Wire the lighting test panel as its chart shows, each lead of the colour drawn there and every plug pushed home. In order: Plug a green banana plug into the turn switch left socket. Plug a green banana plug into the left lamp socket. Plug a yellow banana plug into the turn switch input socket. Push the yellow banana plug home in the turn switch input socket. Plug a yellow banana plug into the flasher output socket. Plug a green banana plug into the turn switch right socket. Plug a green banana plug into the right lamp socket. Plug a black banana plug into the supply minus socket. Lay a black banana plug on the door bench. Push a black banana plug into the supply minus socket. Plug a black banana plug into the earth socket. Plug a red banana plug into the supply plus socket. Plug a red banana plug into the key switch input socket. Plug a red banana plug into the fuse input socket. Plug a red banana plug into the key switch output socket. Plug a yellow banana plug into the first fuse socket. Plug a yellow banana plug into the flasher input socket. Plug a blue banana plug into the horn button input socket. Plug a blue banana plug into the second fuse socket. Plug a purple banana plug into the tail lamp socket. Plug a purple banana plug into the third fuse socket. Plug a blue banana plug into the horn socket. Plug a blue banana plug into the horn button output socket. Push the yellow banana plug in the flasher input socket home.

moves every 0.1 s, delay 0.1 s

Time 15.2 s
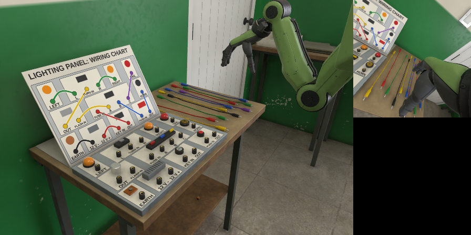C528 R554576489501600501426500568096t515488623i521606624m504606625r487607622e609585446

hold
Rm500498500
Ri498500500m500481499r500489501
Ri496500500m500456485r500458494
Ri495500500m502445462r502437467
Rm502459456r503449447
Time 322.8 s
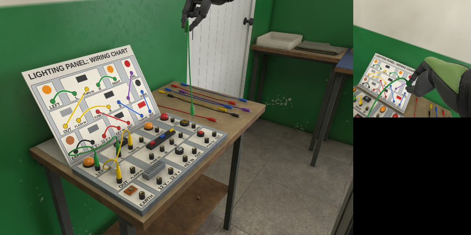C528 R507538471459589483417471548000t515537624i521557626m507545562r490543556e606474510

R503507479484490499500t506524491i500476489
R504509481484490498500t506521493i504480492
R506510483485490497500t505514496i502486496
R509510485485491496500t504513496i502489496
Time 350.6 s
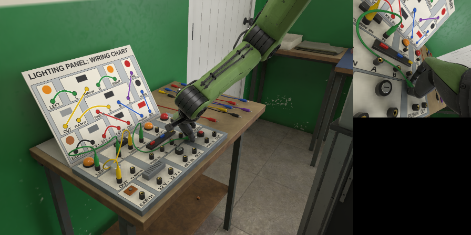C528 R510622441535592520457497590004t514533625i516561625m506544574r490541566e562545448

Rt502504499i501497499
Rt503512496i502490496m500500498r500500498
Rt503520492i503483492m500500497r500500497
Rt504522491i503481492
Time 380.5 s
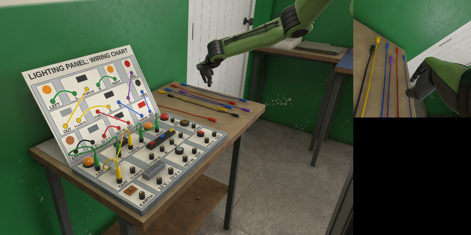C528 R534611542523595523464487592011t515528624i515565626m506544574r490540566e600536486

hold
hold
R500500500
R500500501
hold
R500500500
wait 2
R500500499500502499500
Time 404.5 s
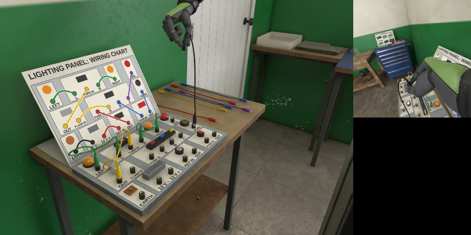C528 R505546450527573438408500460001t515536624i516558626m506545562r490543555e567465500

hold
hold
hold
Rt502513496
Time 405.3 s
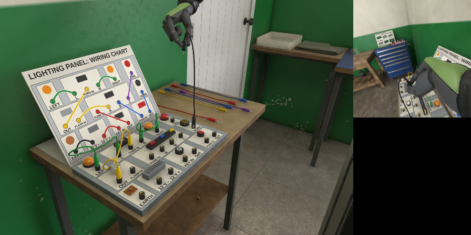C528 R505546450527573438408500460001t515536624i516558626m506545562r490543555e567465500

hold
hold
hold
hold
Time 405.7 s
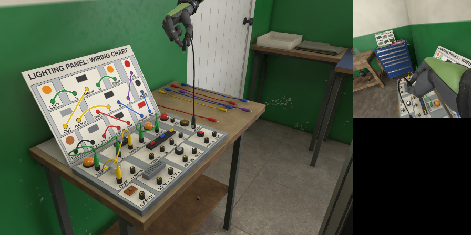C528 R505546450527573438408500460001t515536624i516558626m506545562r490543555e567465500

hold
hold
hold
hold
hold
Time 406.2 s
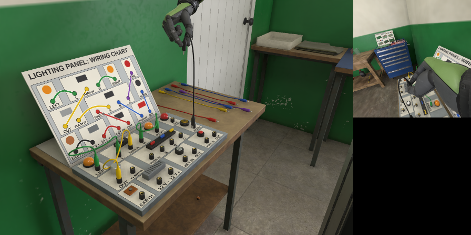C528 R505546450527573438408500460001t515536624i516558626m506545562r490543555e567465500

hold
R500502500
R501504500501501500500
R502506500501502499500
R503507499502502499500
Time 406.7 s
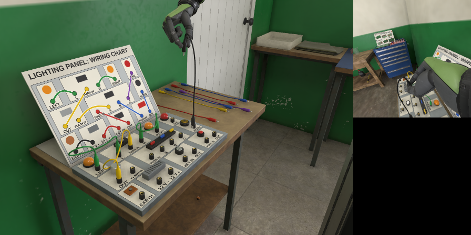C528 R505547451527574438408500461001t515536624i516558626m506545562r490543555e567466500

R504510500502503499500
R503510500502503499500
R503509501502503499500
R503509500502502499500
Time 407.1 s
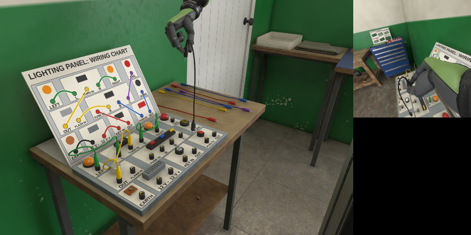C528 R506551451526575439407503464001t515536624i516558626m506545562r490543555e567467501

R504509500502502499500
R504509501502502499500
R504509501502503500500
R503509500501504500500
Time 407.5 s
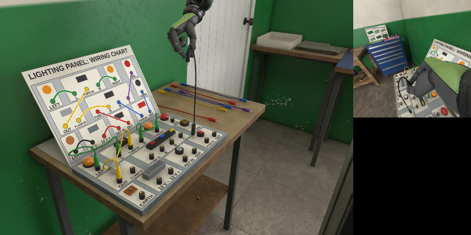C528 R508555451525576440405505468001t515536624i516558626m506545562r490543555e568468501

R499507497499508502500
R495505492497513505500
R492504489496516507500
R492504488495516507500
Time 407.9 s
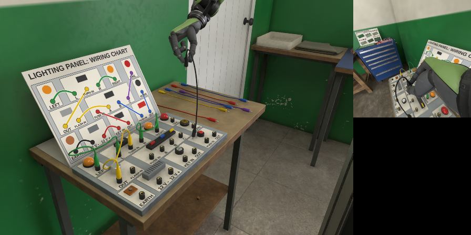C528 R506558449512576436402500482001t515536624i516558626m506545562r490543555e574473502

R492505488495517507500
R492506488496517506500t502514495
R492506488496517505500
R493507488496517504500
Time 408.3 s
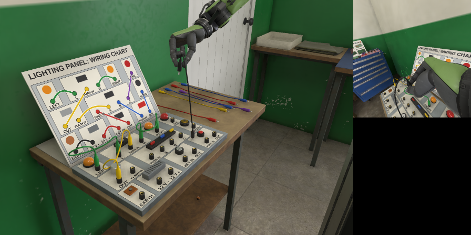C528 R501560444489571431401491507001t515536624i516558626m506545562r490543555e586488502

R493508488496518504500i502487496
R493508488496518503500
R493509487496518502500
R492510486497518501500
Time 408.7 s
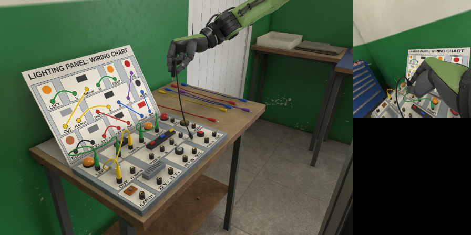C528 R497563440467566433406487533000t515536624i516558626m506545562r490543555e598506496

R491511484498518499500
R490513483499517497500
R490516481500516495500
R488518479501513494500
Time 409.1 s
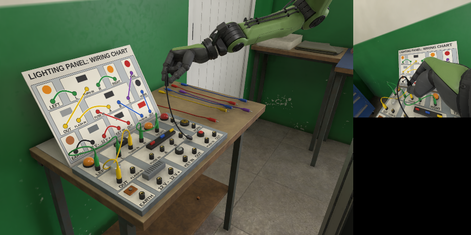C528 R492568434452565441418490556000t515537624i516558626m506545562r490543555e605528480

R488517477501509493500i503484494
R488515476501506494500t502512496i502486495
R489512474501502495500
R489510473501500496500
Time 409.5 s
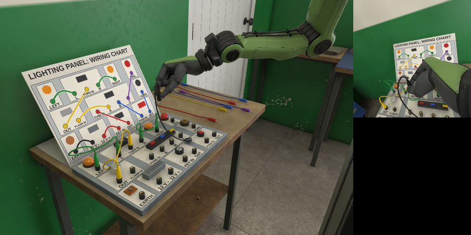C528 R487575425452570448425497566000t516536624i516558626m506545562r490543555e603544458

R490509472500499497500
R491508472500497499500
R493511472500497500500
R494514472500496500500
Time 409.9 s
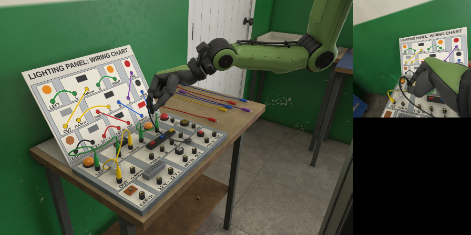C528 R483579413455572447423499564000t516536624i516558626m506545562r490543555e599551442

R497517473500496499500
R500519476500497499500
R503521479500497499500
R504522480500497499500
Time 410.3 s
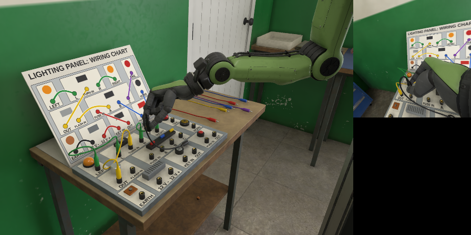C528 R482587402459573445420500559000t516536624i516558626m506545562r490543555e597553430

R506522481500497499500
R508522483501497500500
R509521484501497500500
R509520486500498500500
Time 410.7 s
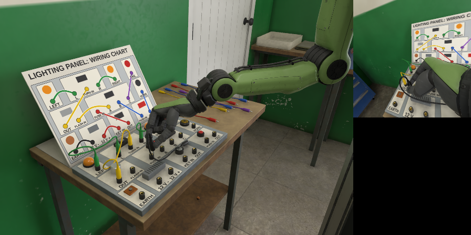C528 R484597394463573443417501556000t516536624i516558626m506545562r490543555e598553423

R507516489500498500500
R506513492
R504509495
R503505497
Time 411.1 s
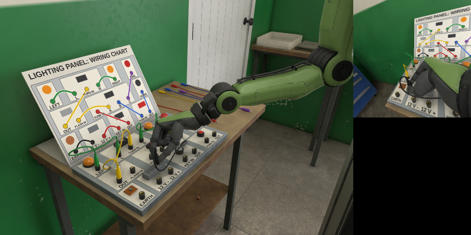C528 R487603390464574443416500554000t516536624i516558626m506545562r490543555e599553419

R502502499
hold
R500500500501500500500
hold
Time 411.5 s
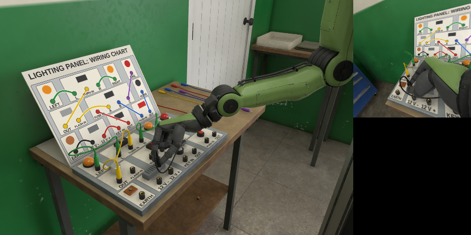C528 R488604389464574442415501553000t516536624i516558626m506545562r490543555e599553419

hold
R500499500500500500500
hold
hold
hold
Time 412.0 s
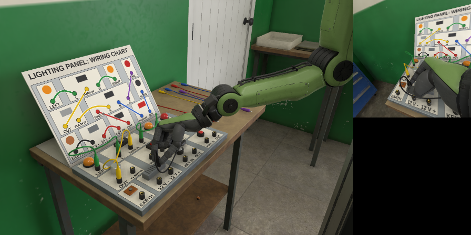C528 R488604389464574443415500553000t516536624i516558626m506545562r490543555e599553419

R501502500
R501504500499501502500
R501505500498501503500
R501506500497502504500t500512496
R502507500497502504500
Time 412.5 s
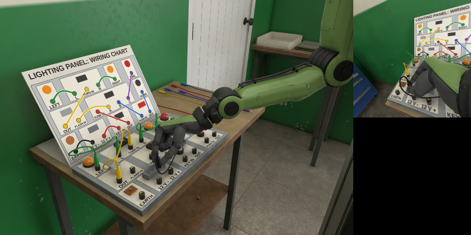C528 R488605390462572442416499554000t516536624i516558626m506545562r490543555e600553419

R502507500497502504500
R501507499497502504500
R501507499497501504500
R500505500498501503500
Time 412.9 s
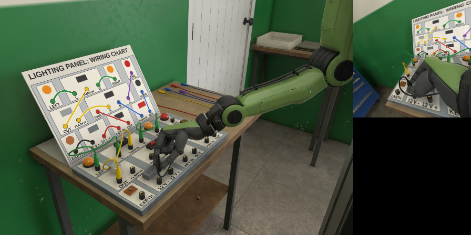C528 R489608389457567440417497556000t515536624i516558626m506545562r490543555e600553419

R500504500498501502500
hold
hold
hold
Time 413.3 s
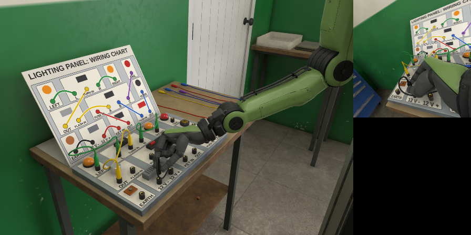C528 R489610389454564438418496557000t515536624i516558626m506545562r490543555e599553419

hold
R500501501
R501502501
R501503501500500501500
R501504500
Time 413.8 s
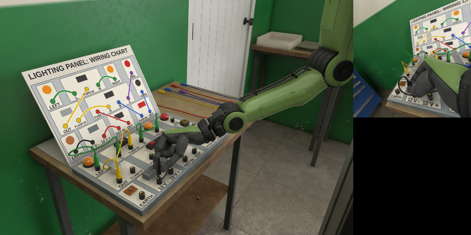C528 R489610390454564438418495557000t515536624i516558626m506545562r490543555e599553419

R500505500
R499505500
R499505500
R500505500500500500500
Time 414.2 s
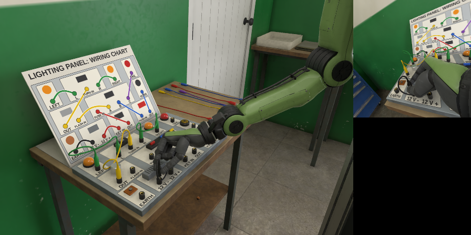C528 R489612390453563438418495557000t516536624i516558626m506545562r490543555e598554419

R501506500t501515495i503483494
R501507500t501518493i503481492
R501507500t501520492i504478491
R501508500t501523490i504476489
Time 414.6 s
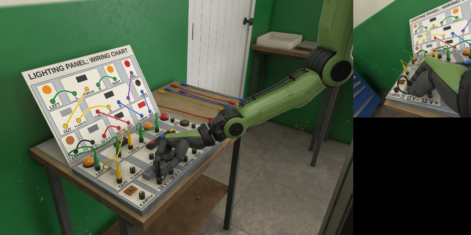C528 R489613390452563438418494557000t516536624i516557626m506545562r490543555e597554419

R501509500t501525489i505473488
R502510500t501526488i504472486
R502510500
R501508500
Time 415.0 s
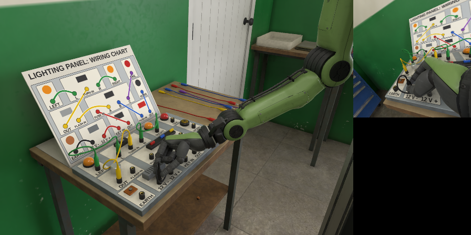C528 R489615390452562438418494557000t517538623i517558626m506545562r490543555e596554418

hold
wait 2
R501505500
R501504500
R501502500
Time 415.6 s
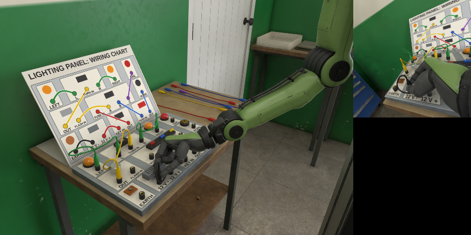C528 R489615390452562438418494557000t517537623i517558626m506545562r490543555e596554418

R501500500
R501499500
R502498500
Rt500518493i503478491
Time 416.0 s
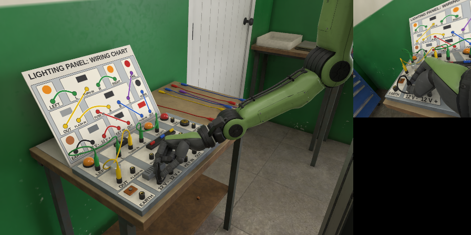C528 R489614390453563438418495557000t516537623i517558626m506545562r490543555e597554419

R501498500t501520492i504476490
Rt501523490i504474487
Rt502525489i505471486
hold
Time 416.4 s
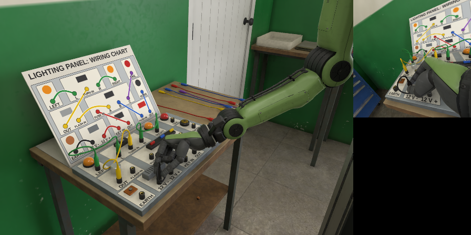C528 R489614390453563438418495557000t515537623i516558626m506545562r490543555e597554419

Rt502520492i504478490
Rt500507498i501492498
Rt500499500i499501500
Rt500498500i499502500
Rt500497500i499503500
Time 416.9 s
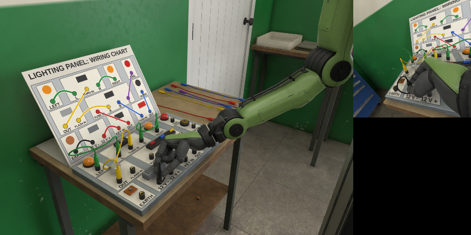C528 R489614390453563438418495557001t515536624i516559626m506545562r490543555e597554419

Rt500496499i499503499
Rt500494500i499506499m500499505r500498504
Ri500504499m500499504r500497506
Rt500497501m500499508r500498507
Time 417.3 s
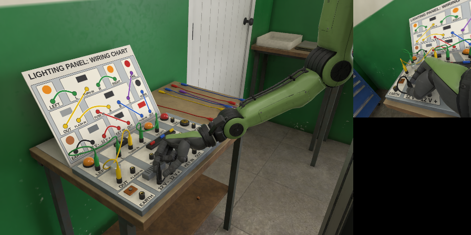C528 R489614390453563438418495557007t515532623i515563626m506545563r490543556e598554419

Rm500500505r500499506
Rr500500505
Ri500499500m500500502
Rm500500502
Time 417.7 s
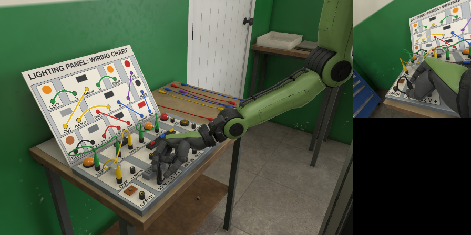C528 R489614390453563438418495557011t515529624i515566625m506544571r490540564e598554419

Rm500500502
Rm500500502
Rm500500502
R501498501500500501500
R503494503500500502500
R505488507500500505500
